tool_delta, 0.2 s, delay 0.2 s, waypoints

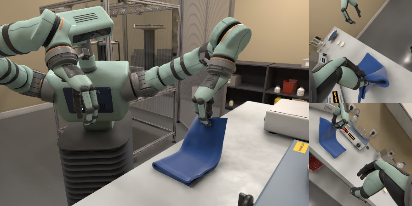R -150 163 437, 0 100 0, 70 0 -72, 33, tips 13 16 104, 18 62 105, 3 62 105. L 125 195 495, 15 98 15, 70 -21 69, 0, tips 13 -29 105, 19 -42 105, 3 -40 105. Camera 1181, 0 29 96, 100 0 0

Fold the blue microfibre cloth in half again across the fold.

R499500500500500500499t500500500m500500500 L499472497t505462479i495525485m502510493
